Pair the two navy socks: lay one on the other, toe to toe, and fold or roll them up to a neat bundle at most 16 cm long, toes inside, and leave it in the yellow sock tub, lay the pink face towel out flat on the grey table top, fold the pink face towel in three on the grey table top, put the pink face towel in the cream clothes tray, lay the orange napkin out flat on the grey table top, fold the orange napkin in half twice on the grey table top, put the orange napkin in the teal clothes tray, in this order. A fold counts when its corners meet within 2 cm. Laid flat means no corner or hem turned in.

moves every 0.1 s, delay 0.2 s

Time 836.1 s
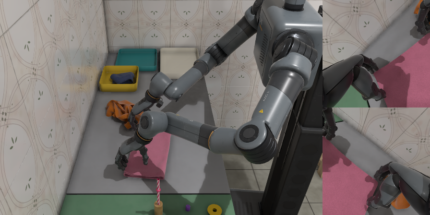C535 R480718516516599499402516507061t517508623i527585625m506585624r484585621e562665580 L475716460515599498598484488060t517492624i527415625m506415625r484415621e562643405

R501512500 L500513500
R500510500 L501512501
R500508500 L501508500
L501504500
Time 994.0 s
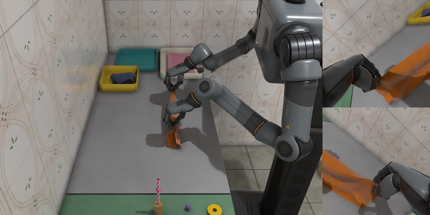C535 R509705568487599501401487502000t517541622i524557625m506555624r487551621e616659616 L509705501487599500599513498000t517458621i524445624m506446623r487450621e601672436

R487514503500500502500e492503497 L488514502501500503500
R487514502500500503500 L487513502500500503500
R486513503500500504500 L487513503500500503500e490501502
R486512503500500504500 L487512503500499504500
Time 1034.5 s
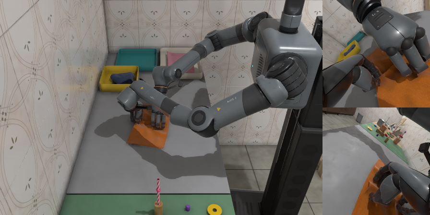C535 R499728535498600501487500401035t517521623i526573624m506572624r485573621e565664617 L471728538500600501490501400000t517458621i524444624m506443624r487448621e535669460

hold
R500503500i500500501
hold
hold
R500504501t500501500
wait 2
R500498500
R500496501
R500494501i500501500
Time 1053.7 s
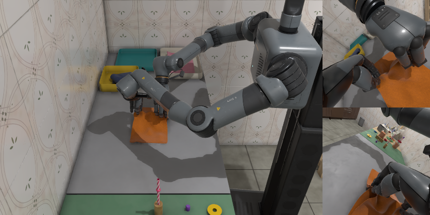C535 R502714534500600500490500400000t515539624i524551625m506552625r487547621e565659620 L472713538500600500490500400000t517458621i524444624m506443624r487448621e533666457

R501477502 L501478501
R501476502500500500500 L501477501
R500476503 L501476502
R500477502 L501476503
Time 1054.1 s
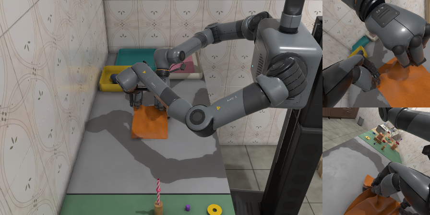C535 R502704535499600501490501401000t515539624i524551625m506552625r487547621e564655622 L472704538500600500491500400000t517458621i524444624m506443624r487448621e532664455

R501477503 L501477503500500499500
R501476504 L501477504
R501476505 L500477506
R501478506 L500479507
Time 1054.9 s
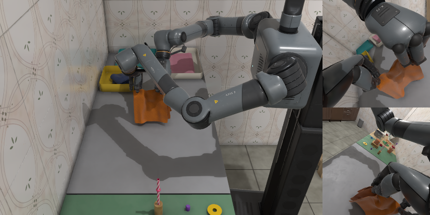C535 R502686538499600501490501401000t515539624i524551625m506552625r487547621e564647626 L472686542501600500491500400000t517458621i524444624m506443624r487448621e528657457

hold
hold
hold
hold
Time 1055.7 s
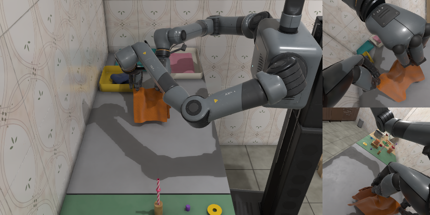C535 R502686539499600501490501401000t515539624i524551625m506552625r487547621e564647626 L472686542501600500491500400000t517458621i524444624m506443624r487448621e528657458

hold
hold
hold
hold
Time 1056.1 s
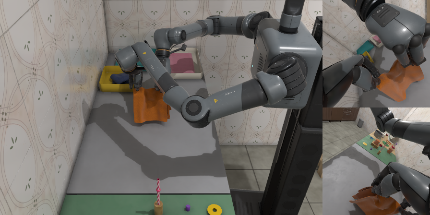C535 R502686539499600501490501401000t515539624i524551625m506552625r487547621e564647626 L472686542501600500491500400000t517458621i524444624m506443624r487448621e528657458

hold
hold
hold
hold
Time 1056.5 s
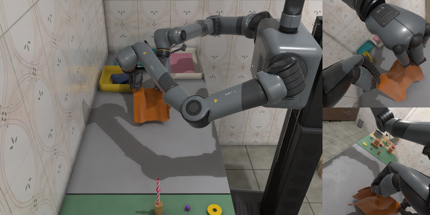C535 R502686539499600501490501401000t515539624i524551625m506552625r487547621e564647626 L472686542501600500491500400000t517458621i524444624m506443624r487448621e528657458

hold
hold
hold
R500502498501500500500 L500502498
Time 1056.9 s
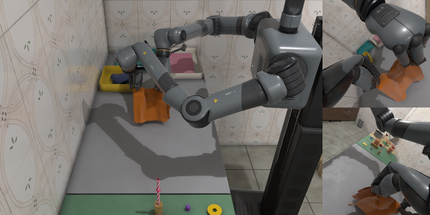C535 R502686539499600501490501401000t515539624i524551625m506552625r487547621e564647626 L472686542501600500491500400000t517458621i524444624m506443624r487448621e528657458

R500505496 L500504496501500500500
R500508492502500500500 L500507492502500500500
R500511489502500500500 L500509490503500501500
R499512486503500500500e491502492 L499511487503500501500
R499514485503500500500 L498513484503501500500
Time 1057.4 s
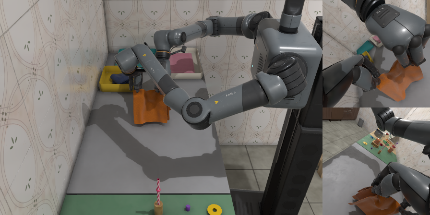C535 R502689536499600503490503401000t515539624i524551625m506552625r487547621e562649624 L472688539500600502491502400000t517458621i524444624m506443624r487448621e529659455

R498514483503500500500 L498514482503501499500
R498514483504500500500 L498514482503500499500
R498512482504500500500 L497513482504500500500
R498511482503500500500 L497513481504500500500
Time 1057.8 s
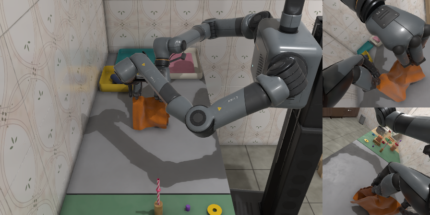C535 R502694530500600508490508401000t515539624i524551625m506552625r487547621e557651618 L472693533501600506490506401000t517458621i524444624m506443624r487448621e532663449

R499512482503500500500 L498512480503500499500
R499512482503500500500 L499513480503500499500
R498513482504500500500 L498514481503500499500
R499514482504500500500 L497513482504500500500
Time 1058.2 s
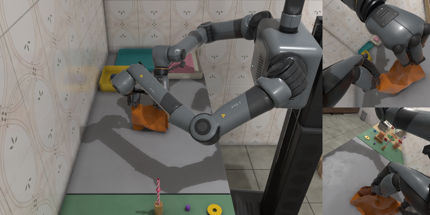C535 R501700522500599513490513401000t515539624i524551625m506552625r487547621e552653612 L471699525501599512490512401000t517458621i524444624m506443624r487448621e536667444

R499514481504500500500 L498514482504500500500
R498514482503500500500 L499515483504500500500
R498514482503500500500 L498515484504500500500
R498515483504500500500 L499516484503500499500
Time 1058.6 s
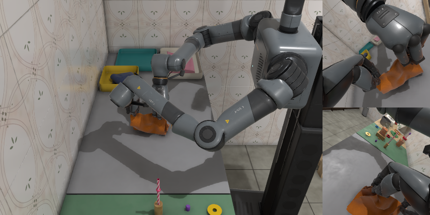C535 R500706515501598519490519402000t515539624i524551625m506552625r487547621e548655604 L470705518501598517490517402000t517458621i524444624m506443624r487448621e539670440

R498515484504500500500 L499515484503500499500
R499515484503500500500 L498515484504500499500
R499515484503500500500 L498515484504500500500i499515494
R499516484504500500500 L499515484504500500500
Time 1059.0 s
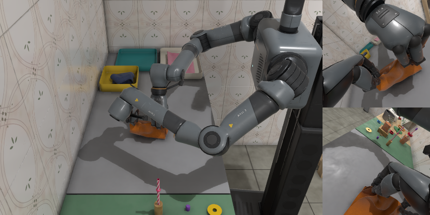C535 R499713507502597525490525404000t515539624i524551625m506552625r487547621e544657595 L469713510503597524491524403000t517458621i524444624m506443624r487448621e542672438

R498516484504500500500 L499515483503500500500
R498516483503500500500 L499516484503500499500t503477489m500508497
R498515483503500500500 L498516484504500499500
R498514484503500500500 L498515484504500500500
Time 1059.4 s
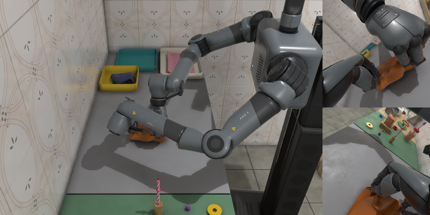C535 R499720500502595530491531405000t515540624i524551625m506552625r487547621e542659586 L469719503503596529491529405000t517458622i524444624m506443624r487448621e544674436

R499512486503500500500 L498512486502500500500
R500510488 L499510489501500500500m500508496
R500507491 L499508492501500500500
R499505495501500500500 L500506495
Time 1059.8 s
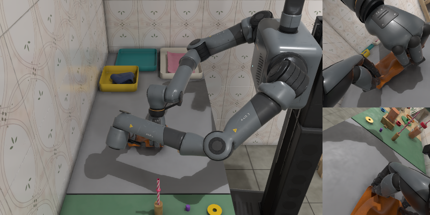C535 R498725494503594534491535407000t515540624i524551625m506552625r487547621e541660577 L468724498503594533491533406000t517458622i524444624m506443624r487448621e544674436

R499503498 L500503498
R500501499500500501500 L500501499
hold
hold
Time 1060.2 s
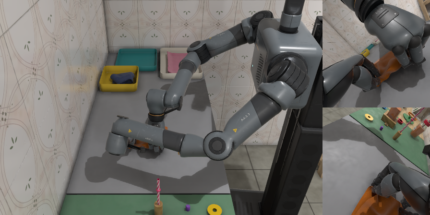C535 R498727492503593535491536407000t515540624i524551625m506552625r487547621e541660575 L468726496503594534491534406000t517458622i524444624m506443624r487448621e544674437

Rt506532485r500501500
Rt504522491i499490496m500496497r500505501 Lt502486494i499509496m500504498r500496500
Rt502502497i500504499m500507499r499510501 Lt500502500i500498500m500496500r499492500
Rt502489499i501514500m500514500r498521502 Lt500514502i501490501m500491501r499487500
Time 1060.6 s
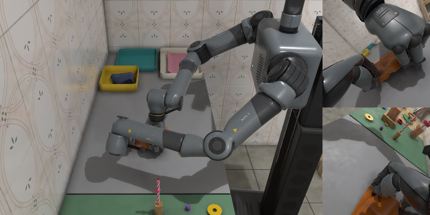C535 R498727492502594535490535407000t515540624i524551625m506553625r487549621e541660575 L468726496503594533491534406000t517458622i524444624m506443624r487447621e544674437

Rt502486500i501515500m500512500r499515500 Lt500517502i501489501m500490501r499491500
Rt501485501i501514500m500509501 Lr499492500
Rt500493501i501506500r500502499 Lt500506501m500497500
Rt500498500m500501500 Li500499500
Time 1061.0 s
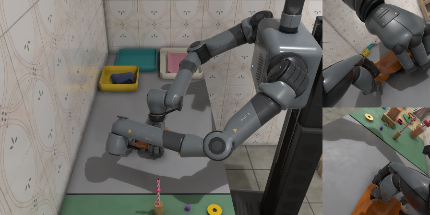C535 R498727492502594535490535407023t517527623i525566625m506566625r486566621e541660575 L468726496503594533491534406023t517472623i525433625m506433625r486434621e544674437

hold
R500499500t500501500 L500499500t500502500
R501498500
R501497500i500501500 L500498500
R500497500i500500499 L500497500
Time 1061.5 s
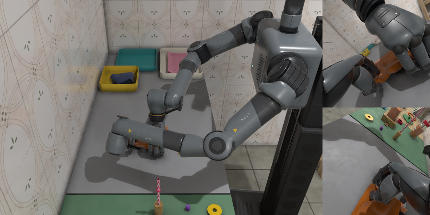C535 R498727492502594535490535407025t517526624i525567625m506567625r486567621e541660575 L468726496503594533491533406024t517473624i525433625m506433625r486433621e544674436

R500497500i500499500 L500497500t500499500e499498496
R500497500 L500497500t500499500
hold
hold
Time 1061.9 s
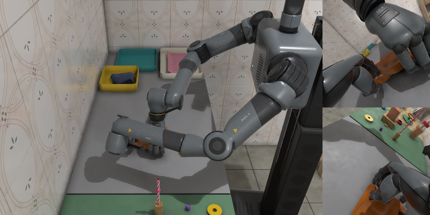C535 R498725492502594535491535407024t517526624i525567625m506567625r486567621e541660576 L468725496503594533491533406025t517474624i525433625m506433625r486433621e544674435

hold
R500494500498500499500 L501494500499500500500
R500487500496500499500e498494508 L501488500497500500500
R500481501494500500500 L500483500494500500500
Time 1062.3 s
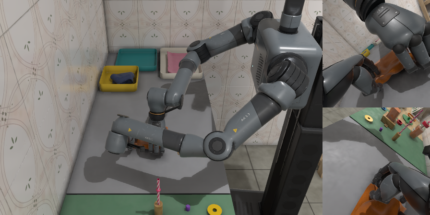C535 R498724492503594534491534406024t517526624i525567625m506567625r486567621e541660576 L468724496503594533491533406024t517474624i525433625m506433625r486433621e544674435

R501478501492500501500 L500480501492500501500
R501478502489500501500 L500478503490500501500
R500479503488500501500 L500478504488500501500
R500479504488500501500 L500478504488500501500
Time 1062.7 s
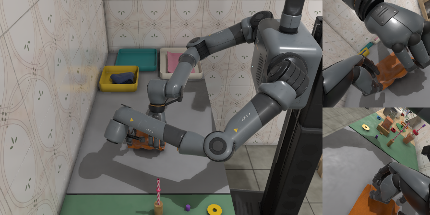C535 R498715492502597522490522403024t517526624i525567625m506567625r486567621e541658583 L468716496502598522491522403024t517473624i525433625m506433625r486433621e543671432

R500479505488500501500 L501480504488500501500
R500483505489500501500 L501483504489500501500
R500487504491500501500 L501485505491500501500
R501493502495500500500 L501491503495500501500
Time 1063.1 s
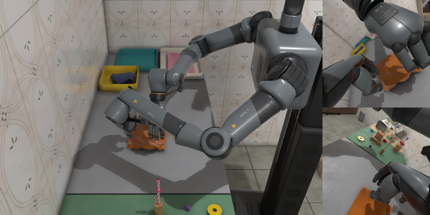C535 R498706494499600503490503401024t517526624i525567625m506567625r486567621e544660592 L468707497501600503490503400024t517473624i525433625m506433625r486433621e540666431

hold
R500500499
hold
hold
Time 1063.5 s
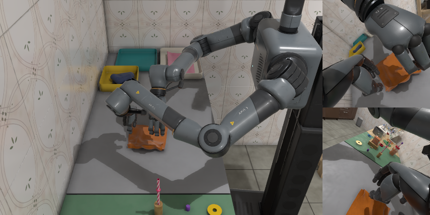C535 R498705494500600501490501400024t517526624i525567625m506567625r486567621e546660594 L468705498500600500491500400024t517473624i525433625m506433625r486433621e539665431

hold
hold
hold
hold
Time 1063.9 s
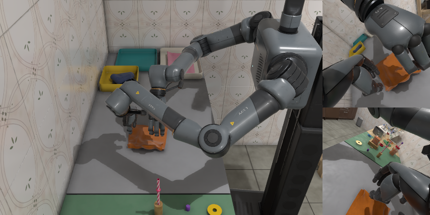C535 R498705494500600501490501400024t517526624i525567625m506567625r486567621e545660594 L468705497500600500491500400024t517473624i525433625m506433625r486433621e539665431

hold
L500500500
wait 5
R497505507504500500500 L503505498499500500500
R493510512508500499500 L506511496
R491515513510500499500 L507515495498500500500
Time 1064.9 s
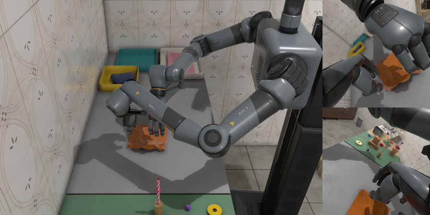C535 R497706495500600503490503401024t517526624i525567625m506567625r486567621e545660594 L468706497500600500490500400024t517473624i525433625m506433625r486433621e539665431

R493518510511500499500 L507517496
R495520507510500499500 L506519496498500500500
R498519504508500499500 L504521497
R500518500504500500500 L501520498
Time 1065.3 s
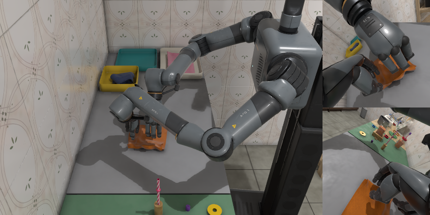C535 R494713500501598518491518402024t517526624i525567625m506567625r486567621e543658590 L471713495500600497491497400024t517473624i525433625m506433625r486433621e542668430

R501518498 L501518498
R500511498 L500511498
hold
hold
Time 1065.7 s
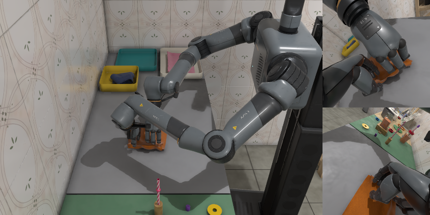C535 R494720500502598521491522403024t517526624i525567625m506567625r486567621e543660587 L471721494500600497491497401024t517473624i525433625m506433625r486433621e543670430

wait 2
R500501500 L500501499
R499503499 L499502498
R499504498 L498503497
R499504498 L498504496
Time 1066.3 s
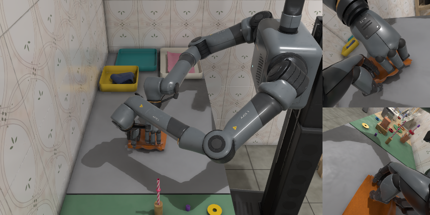C535 R494721500501598521491521403024t517526624i525567625m506567625r486567621e543660587 L471721494500600497491497401024t517473624i525433625m506433625r486433621e543670430

R499504498 L499504496499501500500
R499504498 L500504496
R500504497 L500504496
R500504497 L499505495
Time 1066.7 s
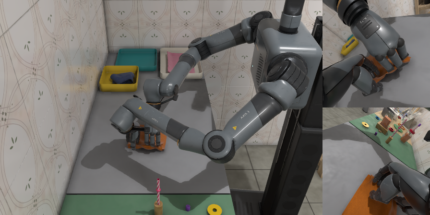C535 R494722499502598521491521403024t517526624i525567625m506567625r486567621e543661585 L471723492500600496490496401024t517473624i525433625m506433625r486433621e543670431

R500504497 L499504495
R499503497 L500504495
R499503497 L500503496
R500502497 L500502497
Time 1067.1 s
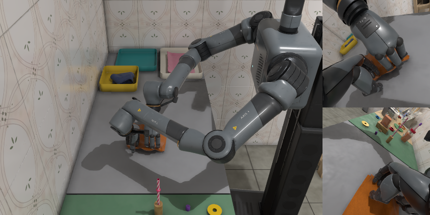C535 R493724498502598521491521403024t517526624i525567625m506567625r486567621e543661584 L470724490500600496490496401024t517473624i525432625m506433625r486433621e544670430

L500501498
hold
hold
hold
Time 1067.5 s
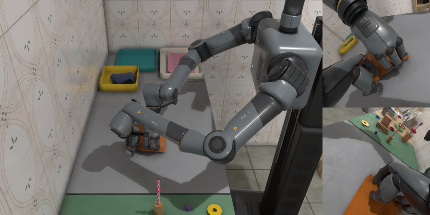C535 R493725497501598521491521403024t517526624i525567625m506567625r486567621e543662583 L470725489500600496490496401024t517473624i525432625m506433625r486433621e544670430

R500493501499500500500 L500493500
R500485501498500501500 L499485500501499500500
R501480500496500501500 L498480501
R503479498493500501500 L498480502501500500500
R504480495491500501500 L497480505502500500500
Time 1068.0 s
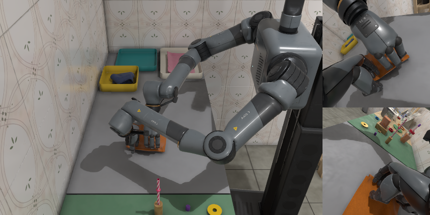C535 R493721497501598519490519402024t517526624i525567625m506567625r486567621e543661586 L470721489500600497491497401024t517473624i525432625m506433625r486433621e544669429

R505481492491500500500 L495480508502500500500
R506484489492500500500 L495482510502500500500
R506488489493500501500 L495485510
R504493493495500501500 L497491506
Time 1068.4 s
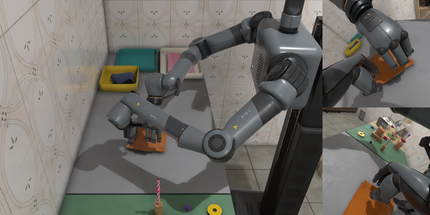C535 R495712494500600507490507401024t517526624i525567625m506567625r486567621e545661589 L468713492500600499490499400024t517473624i525432625m506433625r486433621e541667430

hold
hold
hold
hold
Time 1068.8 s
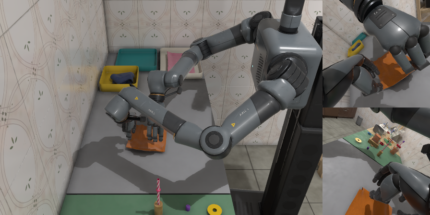C535 R496710491499600501490501400024t517526624i525567625m506567625r486567621e545662590 L467710494500600500491500400024t517473624i525432625m506433625r486433621e540666431

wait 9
R500505499501500500500t500495500i500505500m500505500r500505500 L500504499501500500500t500505500i500496500m500495500r500495500
R500510498502500499500e498498496 L499509498502500500500
R500514498503500499500 L500514498503500499500
R500516498503500500500r500502500 L500517498503500499500i500498500
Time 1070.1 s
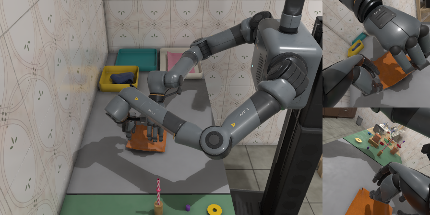C535 R496711491499600502490502400028t517524624i526569625m506569625r485569621e545662589 L467711493500600501491501400029t517476624i526431625m506430625r485430621e541667431

R501518499503500500500 L500518499503500500500
R501517499503500500500 L500517500504500500500
R501517499503500500500 L500517499504500500500
R500515498503500499500 L500518498503500500500
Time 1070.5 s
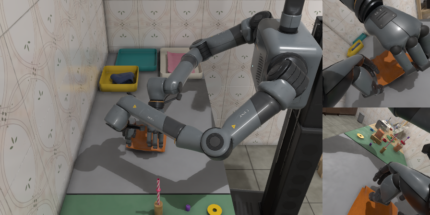C535 R497719490500600507490507401034t517522624i526572625m506572625r485572621e545663586 L467719493501600506490506401034t517478624i526428625m506428625r485428621e542669432

R500513498 L500515498502500500500
R501511499502500500500 L500512499502500499500
R501507500
L500501500
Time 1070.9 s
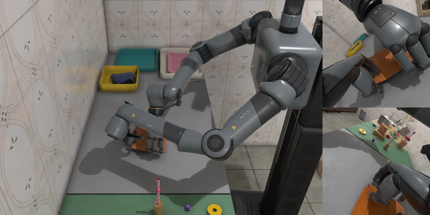C535 R497725490501599511490511401034t517522624i526572625m506572625r485572621e545665583 L467726492501599510491510401034t517478624i526428625m506428625r485428621e543671434

hold
L500500500
hold
hold
R500500501
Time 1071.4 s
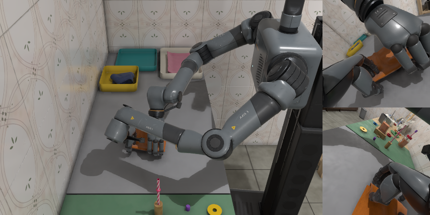C535 R497726490501599511490511401034t517522624i526572625m506572625r485572621e545665583 L467726492502599510491511401034t517478624i526428625m506428625r485428621e543671434

R500501501 L500502500
R501502500 L500503500
R501503500 L501503501
R500503500 L501502501
R500503501 L500503501
